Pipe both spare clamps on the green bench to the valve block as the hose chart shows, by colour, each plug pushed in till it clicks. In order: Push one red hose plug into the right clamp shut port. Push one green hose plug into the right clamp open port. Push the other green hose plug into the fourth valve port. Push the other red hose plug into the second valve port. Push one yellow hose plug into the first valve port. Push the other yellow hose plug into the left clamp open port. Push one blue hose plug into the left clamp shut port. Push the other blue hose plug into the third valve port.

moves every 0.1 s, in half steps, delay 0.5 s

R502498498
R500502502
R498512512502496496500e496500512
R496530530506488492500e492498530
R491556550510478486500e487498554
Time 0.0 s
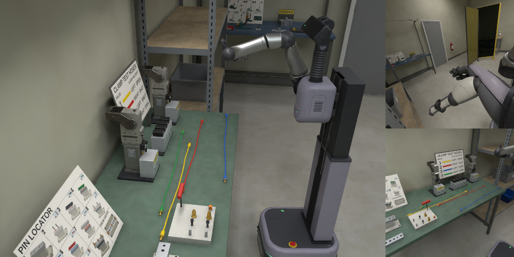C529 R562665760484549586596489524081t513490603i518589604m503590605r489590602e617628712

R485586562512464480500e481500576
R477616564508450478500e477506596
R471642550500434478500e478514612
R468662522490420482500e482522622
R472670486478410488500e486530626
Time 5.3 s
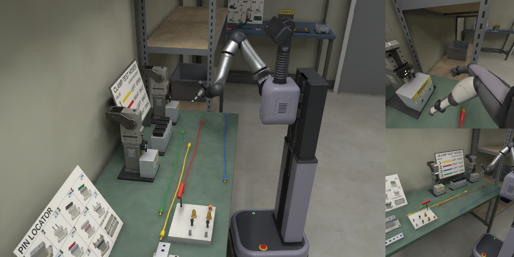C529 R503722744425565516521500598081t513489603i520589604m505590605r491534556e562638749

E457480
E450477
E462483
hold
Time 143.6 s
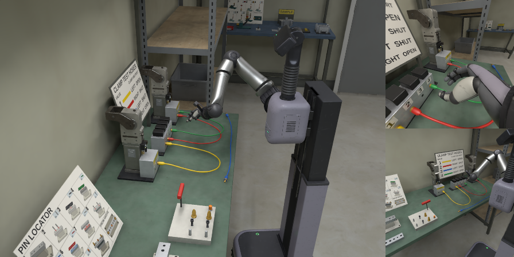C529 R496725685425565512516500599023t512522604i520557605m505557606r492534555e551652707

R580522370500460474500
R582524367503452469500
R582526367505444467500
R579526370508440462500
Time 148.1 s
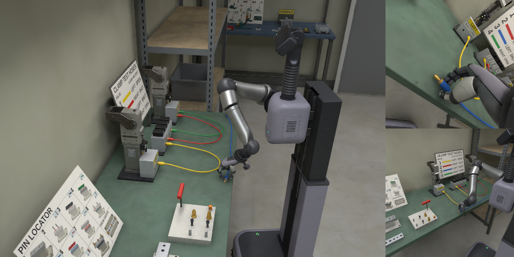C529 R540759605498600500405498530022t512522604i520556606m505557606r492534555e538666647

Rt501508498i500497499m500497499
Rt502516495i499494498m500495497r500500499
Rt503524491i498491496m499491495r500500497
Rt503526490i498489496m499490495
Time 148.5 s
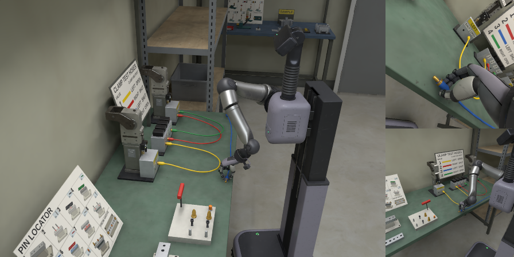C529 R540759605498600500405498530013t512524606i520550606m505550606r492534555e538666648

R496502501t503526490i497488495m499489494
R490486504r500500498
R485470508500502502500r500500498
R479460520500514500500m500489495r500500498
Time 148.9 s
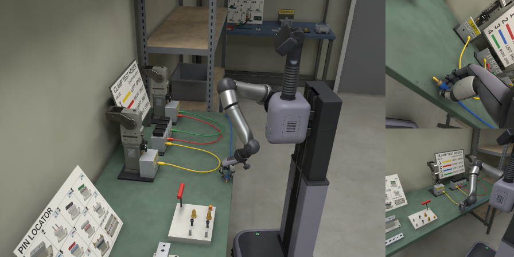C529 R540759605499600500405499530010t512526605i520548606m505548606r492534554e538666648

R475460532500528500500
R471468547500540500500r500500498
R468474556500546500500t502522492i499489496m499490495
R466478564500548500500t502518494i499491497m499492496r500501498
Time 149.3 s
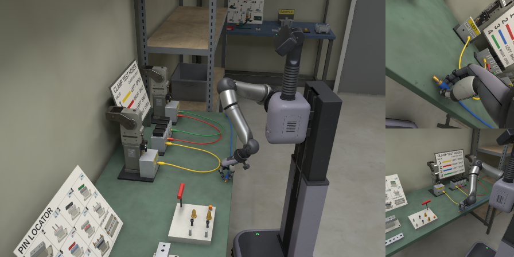C529 R538757605498600500405498531010t512526605i519549606m505548605r492534551e538665649

R465480570500550500500
R464482577500550500500r500501499
R464482581500550500500r500501499
R463484585500550500500
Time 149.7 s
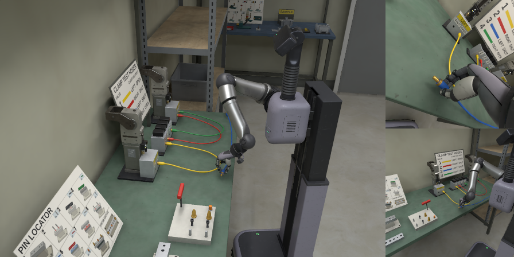C529 R534752612498600500413498550010t512526605i520549606m505549606r492534549e538661655

R462484589500550500500
R462486593500550498500
R461486595500550498500
R461488599500550500500
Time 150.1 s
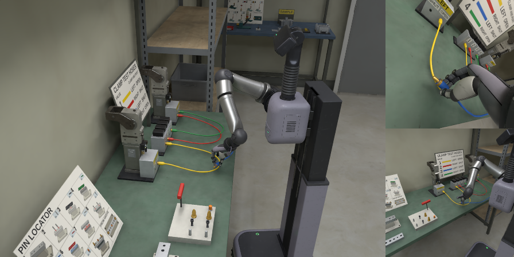C529 R528749623499600500427499569010t512526605i520549606m505549606r492535548e537659664

R459488602500550500500e509502582
R460490604500550500500
R460492606500550500500
R462494605500550500500
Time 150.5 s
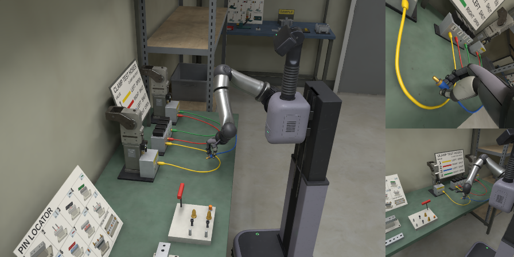C529 R522747637500600500449500586010t512526605i520549606m505549606r492536547e537658676

R462496603500550500500
R465500597500550500500
R469506588502548500500
R476510567502540500500
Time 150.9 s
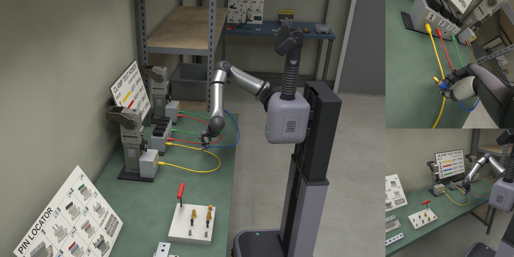C529 R515746654500600500474500597010t512526605i520549606m505549606r492536547e538658689

R485514545502532500500
R492510524500522500500
hold
hold
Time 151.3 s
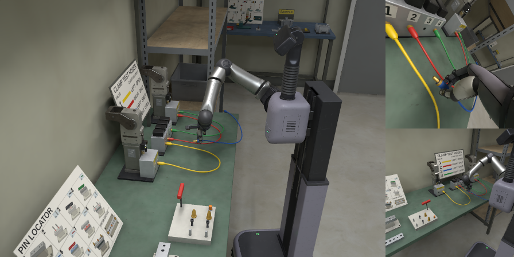C529 R509746669500600500501500600010t512526605i520549606m505549606r492536547e541660698

hold
hold
hold
hold
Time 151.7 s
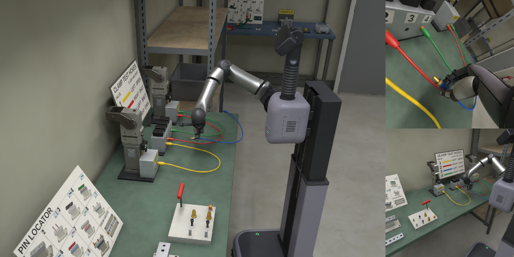C529 R507748675500600500516500599010t512526605i520549606m505549606r492536547e541662701

R501498496
R503498495
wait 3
B500501500
B502506500
B506516500
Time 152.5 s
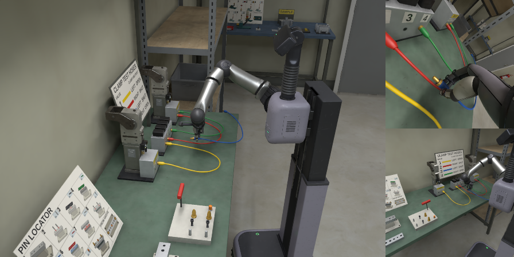C529 R507748675500600500516500599010t512526605i520549606m505549606r492536547e541662701

R499498494 B510527499
B514538499
B517547499
B519554499
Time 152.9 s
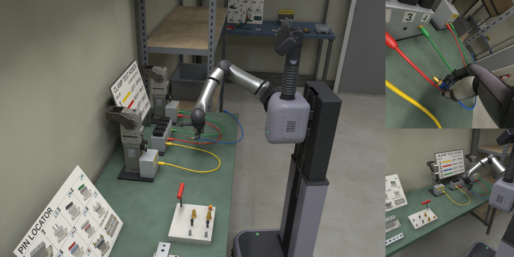C529 R507748675500600500516500599010t512526605i520549606m505549606r492536547e541662700

B521559499
B522562500
B522562500
Rt505519494i498490496m499489495r500501499 B521560499
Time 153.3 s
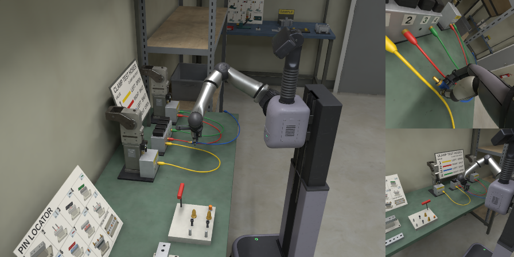C529 R502748659500600500517500599010t512526605i520549606m505549606r492536547e536662684

Rt507520493 B520556499
Rt510518494i498489496m498477491 B518550500
Rt508520492m499480491 B515542500
B512533499
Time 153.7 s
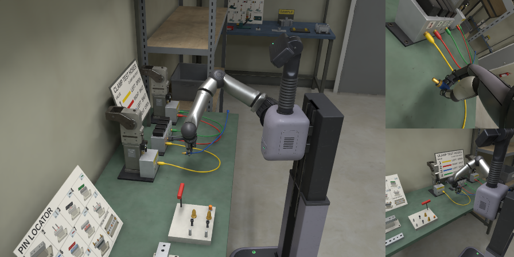C529 R494748633500600500517500599009t507528604i520547606m506553607r492536547e528662658

Rt507522491 B508521499
B503510499
hold
hold
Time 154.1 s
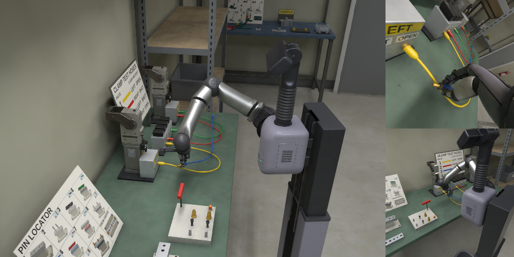C529 R487748608500600500517500599009t508529604i521547606m504555608r492537546e521662636

hold
hold
Rt504522491i497489495m501484492
hold
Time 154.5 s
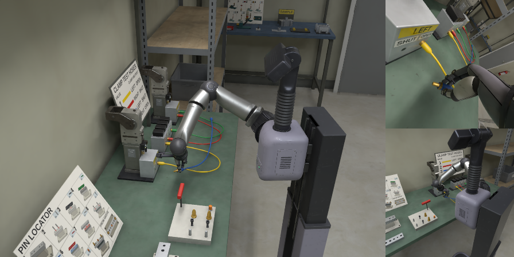C529 R486748606500600500517500599009t509529604i521548606m503554608r492537546e520662631

hold
hold
hold
R508500476500492500500
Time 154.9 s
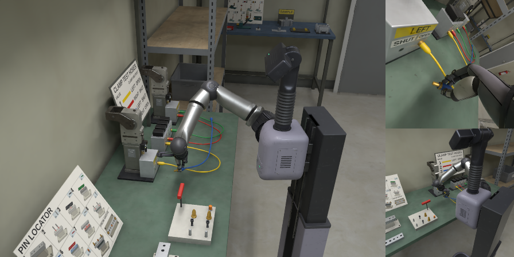C529 R486748606500600500517500599009t509529604i521547606m504554608r492537546e520662631

R513502455500482500500
R516506438500472500500
R516508437500464500500
R515510443500458500500
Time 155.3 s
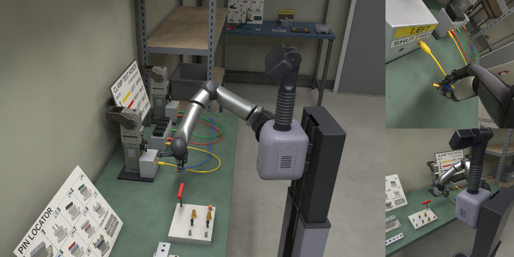C529 R486748606500600500517500599009t508528604i521546605m505554608r492537546e520662631

R512512451500456500500
R511514460500454500500
R509518466500454500500
R507522470500454500500
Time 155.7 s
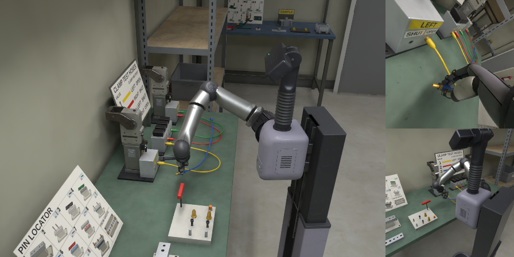C529 R488749598500600500505500600009t508528604i520546605m505554608r492537546e518661626

R506526475500458500500
R503534481500466500500
R502536488t506523491i498492497m499484493
R501530492
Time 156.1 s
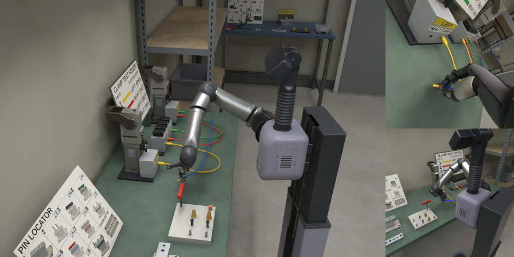C529 R489751592500600500480500598009t508528604i520546605m505554608r492537546e517661622

R501516496500496502500
hold
hold
hold
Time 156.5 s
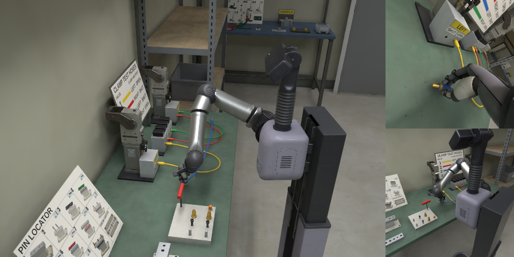C529 R490756588500600500461500592009t508528604i520546605m505554608r492537546e515663620

hold
Rt504516495i498494498m500489496
Rt501504499i499499499m500497499
Rt500499500i500501500m500501500
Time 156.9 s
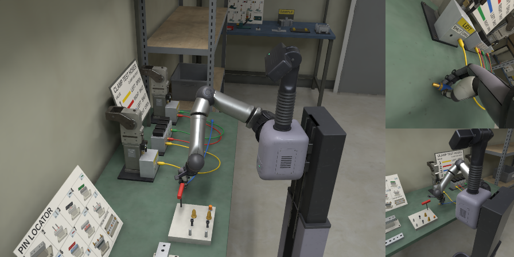C529 R490758588500600500460500592009t508528604i521546605m504554608r492537546e515664619

Rt500498500i500502500m500502500
Rt500497500i500503500m500503499
Rt501495500i500507500m500504499r500500501
Rt503491500i500512500m500506498r500499504
Rt504494500i500509500m501504498
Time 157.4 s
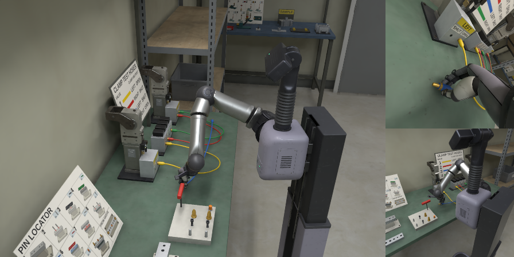C529 R490758588500600500460500592011t508527605i521547605m504555608r492537546e515664619

Rm501501498r500499504
Rt502500500i499501500r500499504
Rm500499500r500499504
Rt501500500m500499500r500499504
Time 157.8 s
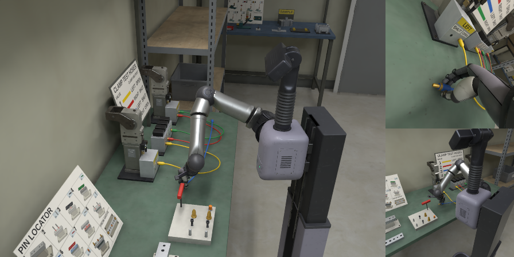C529 R490758588500600500460500592019t508523605i521552605m504558607r492537547e515664619

R502494498
R502482500
R505472503500496500500
R509466507500488500500
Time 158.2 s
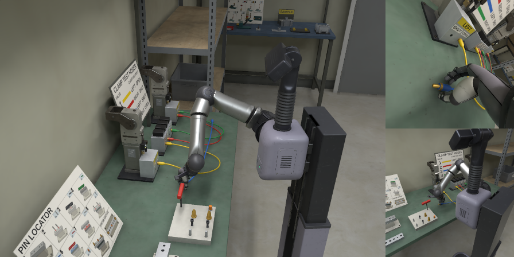C529 R490758588500600500460500592029t511519605i520559605m505561605r492535552e515664619

R514468510500478500500
R516474511502468500500
R516480513502462500500
R516486513502458502500
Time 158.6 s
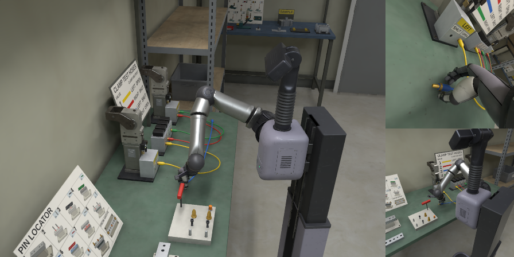C529 R490757588499600500460500592028t512519605i520559605m505560605r492534555e515663620

R517490515502458502500
R519494515502460502500
R519496515502466500500
R514498510500478500500
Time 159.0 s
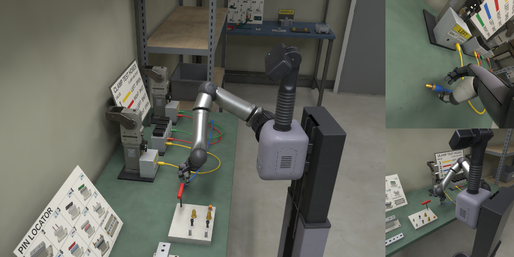C529 R492752590500600500449500586028t512519605i520559605m505560605r492534555e519658624

R509498505500488500500
hold
hold
hold
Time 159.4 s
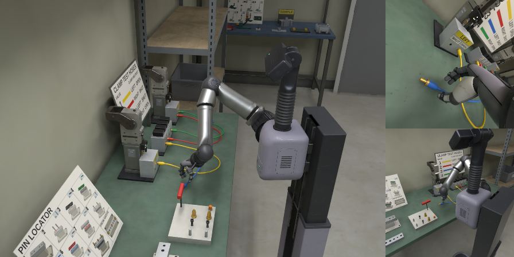C529 R494751593499600501431498572028t512519605i520559605m505560605r492534555e522655629

hold
hold
R500498500
R498498500
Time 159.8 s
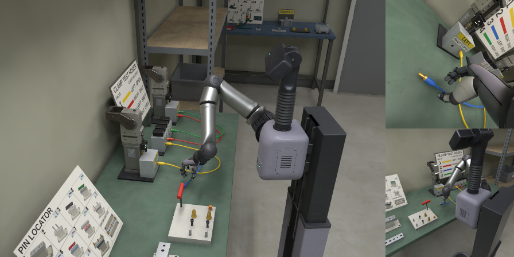C529 R495751594499600501426498567028t512519605i520559605m505560605r492534555e523655630

hold
R500500500
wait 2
R489506486500490500500
R477516473500480500500e486514488
R475530470500476500500e479524483
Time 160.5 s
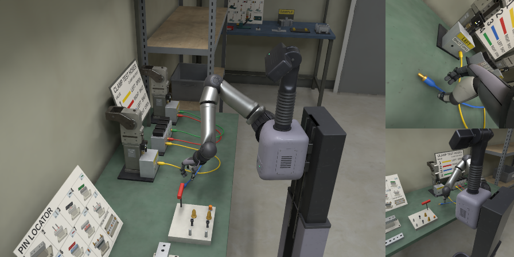C529 R495751594499600501426498567028t512519605i520559605m505560605r492534555e523655631

R480540475500476500500e477528484
R489542484e477530486
R494538491
hold
R500512498
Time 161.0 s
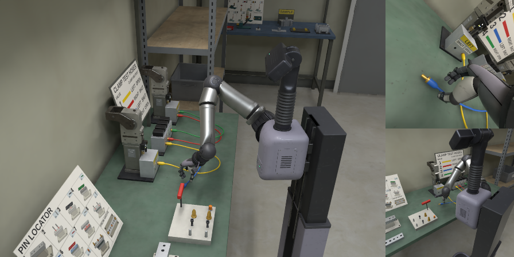C529 R492754591499600501420498560028t512519605i520559605m505560605r492534555e522657629

R502504498
hold
Rt501500500
hold
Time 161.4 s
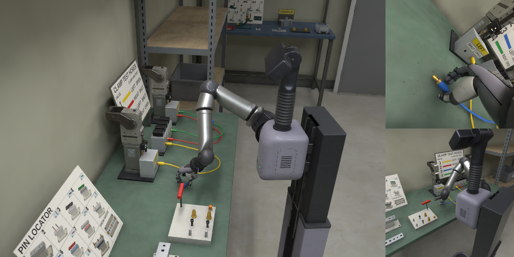C529 R491759590499600501417498556028t512519605i520559605m505560605r492534555e519661627

Rt501504500i500496500m500496500
Ri500495500m500495500
Ri500495500m500495500
Rt501505500i500495500m500495500
Ri500495500m500495500
Rt501505500i500495500m500495500
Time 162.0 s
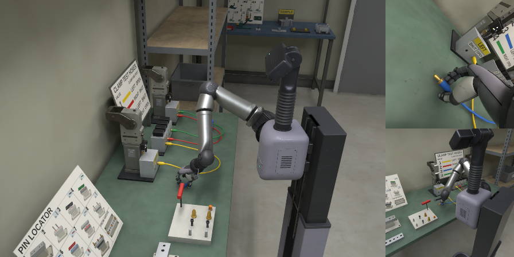C529 R491759589499600501417499556027t512519604i520559605m505559605r492534555e518661627

Rt500506500i500495500m500495500
Rt500506500i500495500m500495500
Rt500507500i500495500m500495500
Rt501503499i500499500m500494500
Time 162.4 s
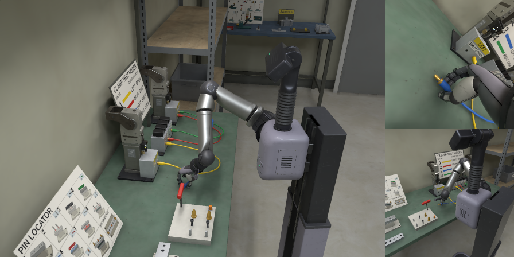C529 R491759589499600500417499555018t512521605i520551605m505552605r492534555e518661627

Rt501510498i499497499m500498499
Rt502518494i498494497m500495496r500500498
Rt503526491i498490496m499492495
Rt503526491i498490496m499491495r500500497
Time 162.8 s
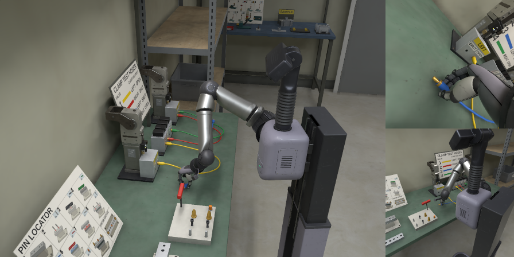C529 R491759589499600500417499555013t512522606i520548606m505548606r492534555e519661627

Ri498489495m499490495
Rr500500498
Rt503523491r500500498
Ri498489496r500500498
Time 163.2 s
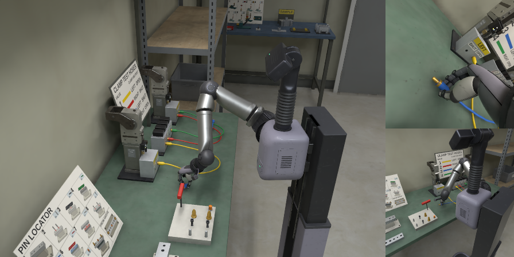C529 R491759589499600500417499555010t512524605i520547605m506547605r492534554e518661627

hold
Rr500500498
hold
R500500500
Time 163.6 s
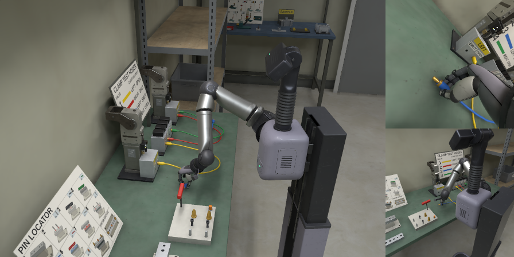C529 R491759589499600500417499556009t512525605i520547605m505547605r492534551e518661627

R500482502r500501498
R500462502
R501444506500512500500
R502440510500524500500t502517495i498492497m499493497r500501499
R500450514500538500500
